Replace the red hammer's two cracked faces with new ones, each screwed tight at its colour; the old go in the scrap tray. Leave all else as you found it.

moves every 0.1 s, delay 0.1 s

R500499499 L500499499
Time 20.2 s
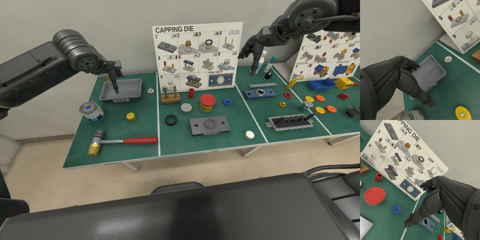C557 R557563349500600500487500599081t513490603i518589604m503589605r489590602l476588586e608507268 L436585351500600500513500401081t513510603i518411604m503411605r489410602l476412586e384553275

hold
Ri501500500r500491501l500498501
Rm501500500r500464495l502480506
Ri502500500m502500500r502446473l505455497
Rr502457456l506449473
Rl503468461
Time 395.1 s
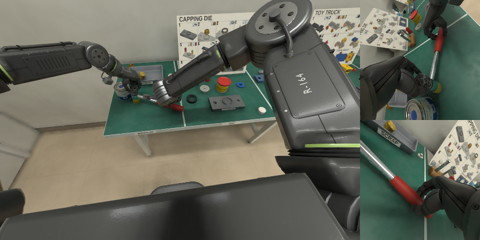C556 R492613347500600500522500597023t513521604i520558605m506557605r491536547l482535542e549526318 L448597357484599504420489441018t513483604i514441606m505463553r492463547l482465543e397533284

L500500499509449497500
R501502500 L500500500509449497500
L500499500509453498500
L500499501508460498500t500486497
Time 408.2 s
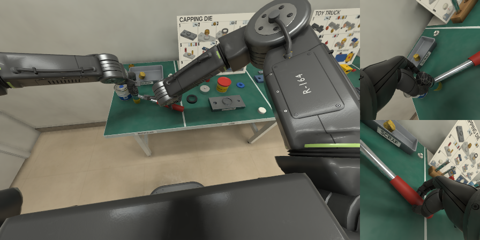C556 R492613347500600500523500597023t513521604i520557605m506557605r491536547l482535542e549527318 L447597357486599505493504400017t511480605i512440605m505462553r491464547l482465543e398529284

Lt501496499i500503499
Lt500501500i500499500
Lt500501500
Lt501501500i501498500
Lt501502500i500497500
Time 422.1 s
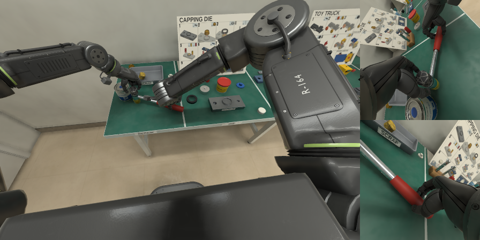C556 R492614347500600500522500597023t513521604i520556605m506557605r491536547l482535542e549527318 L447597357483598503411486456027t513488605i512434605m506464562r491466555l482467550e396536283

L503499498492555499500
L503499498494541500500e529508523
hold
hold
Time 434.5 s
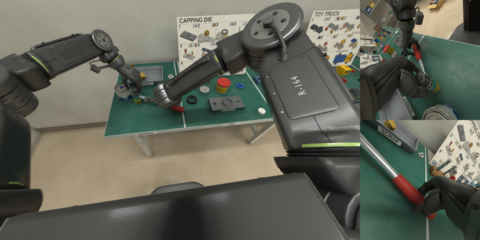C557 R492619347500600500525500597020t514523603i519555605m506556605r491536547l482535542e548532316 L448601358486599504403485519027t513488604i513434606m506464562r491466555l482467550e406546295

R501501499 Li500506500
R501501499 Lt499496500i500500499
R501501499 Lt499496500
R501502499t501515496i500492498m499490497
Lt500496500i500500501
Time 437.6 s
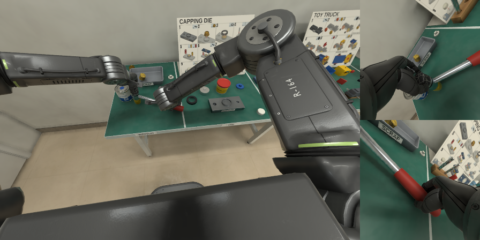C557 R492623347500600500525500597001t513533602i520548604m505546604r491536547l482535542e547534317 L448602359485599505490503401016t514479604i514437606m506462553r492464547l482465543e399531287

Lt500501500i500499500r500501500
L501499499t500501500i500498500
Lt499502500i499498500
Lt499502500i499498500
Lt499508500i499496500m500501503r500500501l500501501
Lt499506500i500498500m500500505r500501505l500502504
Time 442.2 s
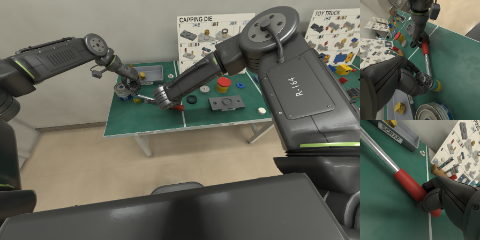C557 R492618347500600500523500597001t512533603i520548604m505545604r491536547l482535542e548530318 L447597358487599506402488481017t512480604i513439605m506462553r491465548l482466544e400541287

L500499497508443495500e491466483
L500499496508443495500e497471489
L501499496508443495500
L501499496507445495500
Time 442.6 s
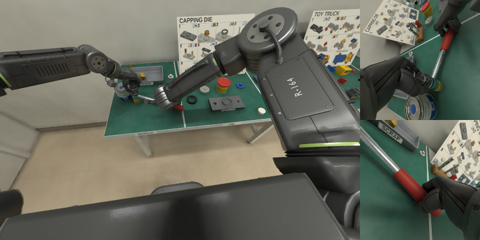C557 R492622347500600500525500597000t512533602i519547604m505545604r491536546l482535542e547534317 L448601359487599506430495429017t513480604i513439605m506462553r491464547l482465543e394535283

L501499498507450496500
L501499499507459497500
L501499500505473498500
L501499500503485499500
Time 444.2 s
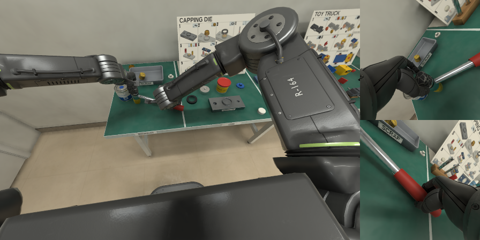C557 R492619347500600500522500597000t512533602i519546603m505544604r491536547l482535542e548530318 L447597358489599506493505400022t513484604i513437606m506462553r491464547l482465543e398529283

Li500498500m500501507r500502505l500501503
Ri499493498 Lm500501506r500501503l501502505
L501499499500502501500m500500504r500500502l500501503
L501499499499509501500r500500502
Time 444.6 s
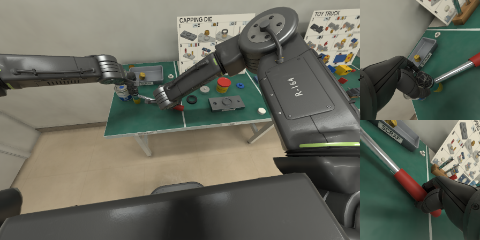C557 R492619347500600500522500597000t512533602i519547604m505544604r491536547l482535542e548530318 L447597358489599506493505400027t513488604i513434606m506464560r492466551l482466547e398529283

L501499499498518501500l500500501
L500499499497528502500r500500502
L500499500496537502500m500500501r500500502
L500499500494547503500l500500501
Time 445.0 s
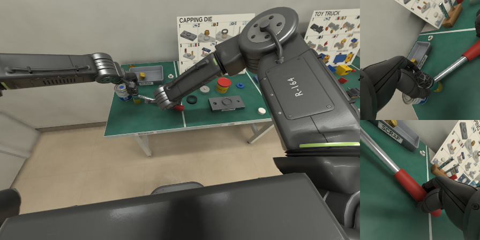C557 R492619347500600500522500597000t512533602i520547604m505544604r491536547l482535542e548530318 L447598358488599506473502404027t513488604i513434606m506463562r492467554l482466549e396529282

L500498501494554503500
L500498502494559503500r500500501
L501498502494563502500l501501501
L502498501493565502500
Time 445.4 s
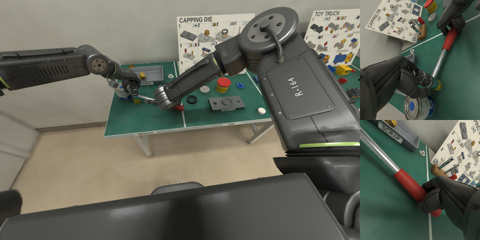C557 R492622347500600500525500597000t512533602i520547604m505544604r491536547l482535542e548533317 L447601359486599505424493436027t513488604i513434606m506464562r492467555l482466550e394536283

L504498500493565501500e528527529
L504498499493559501500
L504498499494549501500
L503499498496532500500
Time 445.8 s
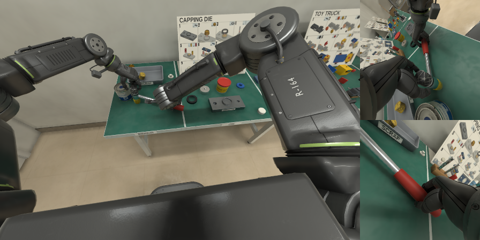C557 R492618347500600500523500597000t512533602i520547604m505544604r491536547l482535542e548530318 L447597359487599506401488495027t513488604i513434606m506464562r492467556l482467550e401541288

L502499498498518500500
hold
Lt500496500i500504500
Lt500495500i500505500
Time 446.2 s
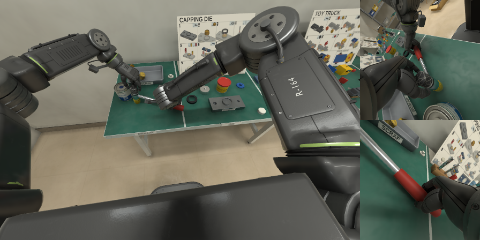C557 R492618347500600500522500597000t512533602i520547604m505544604r491536547l482535542e548530318 L447597358489599506402488517027t513488604i513434606m506464562r492467556l482467550e407544293

Lt500495500i500506500
Lt500496500i500501500
Lt500496500
Lt500496500
Lt500496500
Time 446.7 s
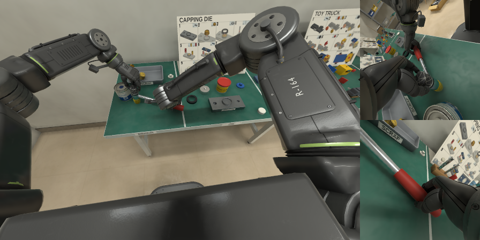C557 R492618347500600500522500597000t512533602i520547604m505544604r491536547l482535542e548530318 L447597358489599506402488518019t513481605i513436606m506464562r492467556l482467550e407544293

L501499499t500498499i501505499
Lt500493498i501511498m500500498r500499498l500500498
Lt501488497i502515497m500500497r500500497
L501499499501497500500i501515497
L500499499502487500500t500487497m500500497r500500498l501500498
L500499498503475499500m500500497r500500498e482494487
Rt501509497i498491496m500496497 L499499498504462498500t501487497r500500498l501500498
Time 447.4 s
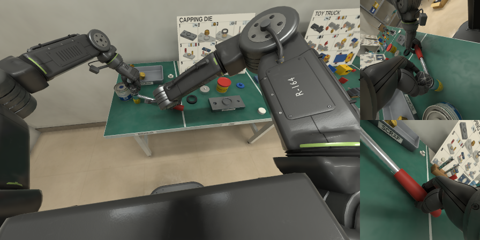C557 R492618347500600500522500597000t512533602i520547604m505544604r491536547l482535542e548530318 L447597358488599506401488511017t512480604i512439605m506463559r492466552l483467548e406543292

L499499498506452497500t502487497m500500497r500500498l500500498
L499499497507446496500e474480474
Rt501510497i499493498m500497498 L499499497507443496500m500500497r500500498l500500498
L500499497508443495500
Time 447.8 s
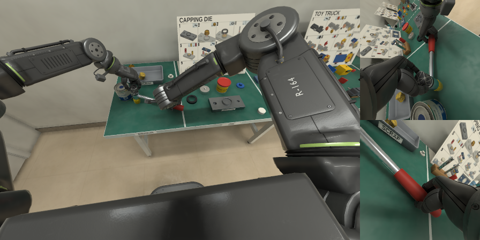C556 R492618347500600500522500597000t512533603i519546603m505544604r491536546l482535542e548530318 L447597359487599506409490461016t513480604i512438605m506463555r492467550l482467546e398539286

L500499497508443495500e496470488
L501499496508443495500t501488497m500499499r500499498l500499499e501479495
L502499497507445495500
L502499498508449496500
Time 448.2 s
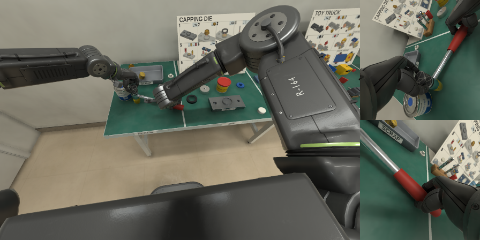C556 R492618347500600500522500597001t512533603i519547604m506544604r491536546l482535542e548530318 L447597358487599505449497414017t513480604i512438605m506463553r492466548l482467544e395529281

L502499499507457497500
L502499500505471498500
hold
Lr499499499l500499499
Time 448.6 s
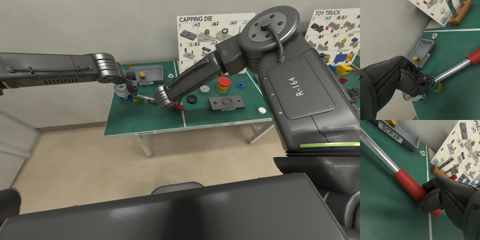C557 R492618347500600500522500597001t512533603i519547604m506544604r491536547l482535542e548530318 L447597358489599506489505401017t513480604i512439605m506462553r492466548l482466544e397529282

L501499499
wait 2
Lt501491498i501509498r500499500
Lt500497500i500503500r500499500
Lt500501500i500499500r500501500
Lt500501500i500499500r500501500
Lt500502500i500498500
Lt500502500i500498500
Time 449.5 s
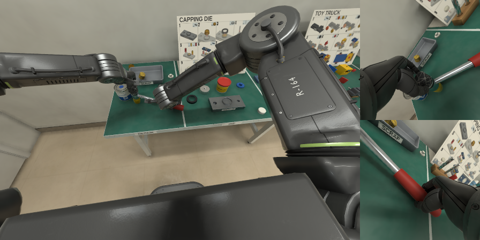C557 R492618347500600500522500597001t512533603i519547604m506544604r491536547l482535542e548530318 L447597358489599506492505400020t512483604i512437605m506462553r491465547l482465543e398529283

Lt500505500i500496500m500500502r500500501l500500501
Li500497500m500501505r500501505l500501503
Lm500500505r500500504l501502503
Lm500500505r500500503l501501504
L500499499500502500500m500500504r500500502l500500503
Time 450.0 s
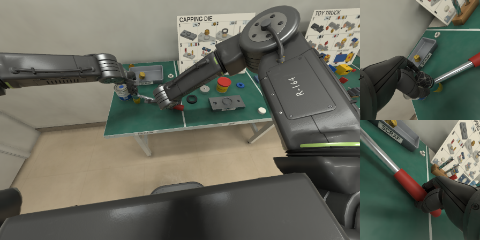C557 R492618347500600500522500597001t512533603i519547604m506544604r491536547l482535542e548530318 L447597358489599506492505400026t512487604i512433605m506463557r491466551l482466545e398529283

L500499499499508501500m500501504l500500503
L500499499498517501500r500500502
L500499499497527502500e495497495
L500499500496536502500r500500502l500500501
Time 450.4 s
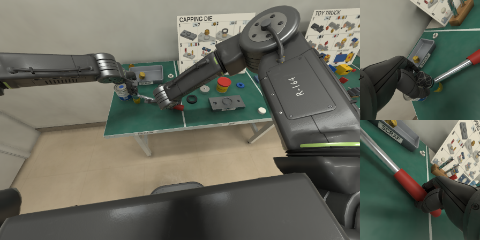C557 R492618347500600500522500597001t512533603i519547604m506544604r491536547l482535542e548530318 L447597358488599506485504401026t512487604i512433605m506464562r492466553l482467549e397529282

L500499500495545503500
L500499501494553503500r500500502e495519500
Ri499491497m499497499 L501498502494559503500
L502498502494563502500
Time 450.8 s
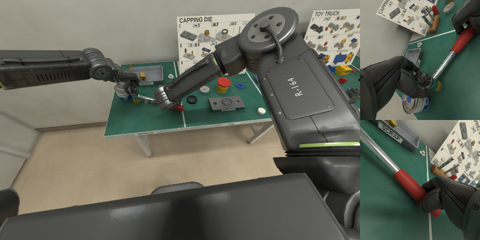C557 R492622347500600500525500597001t512533603i519547604m506544604r491536547l482535542e548534317 L447601359487599505443496418026t512487604i512433605m506464562r492466555l482467550e394533283

L502498501493565501500
L503498500493565501500e527528529
L504498499493560501500
L504498499494551501500e536510529
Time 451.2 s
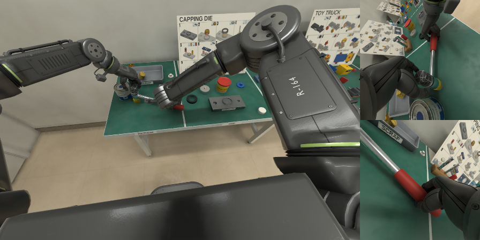C557 R492618347500600500523500597001t512533603i520547604m505544604r491536547l482535542e548530318 L447597359487599505405489471026t512487604i512433605m506464562r491466556l482467550e398540286

L504498498496535501500
L502499498
hold
Lt500497500i500503500
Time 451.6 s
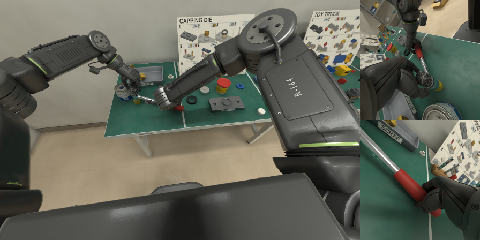C557 R492622347500600500525500597001t512532603i520547604m505544604r491536547l482535542e547534317 L448601359489599506402488518026t512487604i512433605m506464562r491466556l482467550e405547294

Lt500495500i500505500
L501499499500500500500i500505500
Lt500496500i500506500
Lt500496500i500501500
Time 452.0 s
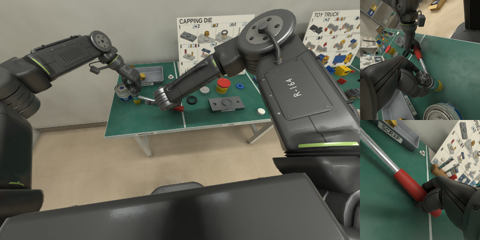C557 R492623347500600500525500597001t512532603i520547604m505544604r491536547l482535542e547534317 L448601359489599506403488520021t512484604i512437606m506464562r491466556l482467550e406547295

hold
Lt501499500
Lt501497500i501508499r500500499
Lt501494499i502511498m500500498r500500497l500500498
Lt500495499i501509499m500500497
L500499498500498500500t500495499l501500498
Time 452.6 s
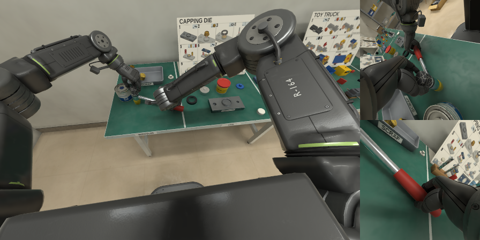C557 R492623347500600500525500597001t512532603i520547604m505544604r491536547l482535542e547534317 L448601359489599506403488520017t513481605i512438606m506464562r492466555l482467549e406547295

L500499498502489500500t500494499i501509499m500500497r500500498l501499498
L500499498503477499500m500500497r500500498e483494487
Ri498491496m500498499 L499499498505463498500t501493499i501509498r500500498l500500498
L499499498506453497500t502492498i501511497m500500497r500500498l500500498
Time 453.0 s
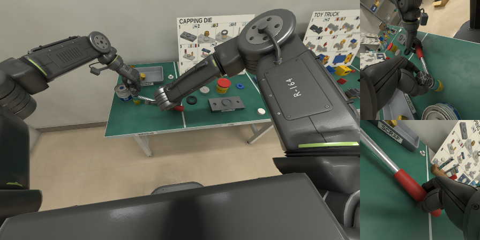C557 R492623347500600500525500597000t512532603i520547604m505544604r491536547l482535542e547534317 L448601359488599506401488510017t512481604i513439606m506464558r492466552l482466547e404547293

L499499498507446496500t502490498i501512497r500500498e474480474
L499499498507444496500t502489497i501513497m500500498r500500498l500500498
L500499497507443495500t502487497i502514497m500499498r500499498l500499498
L500499496507443495500i502515497e496469488
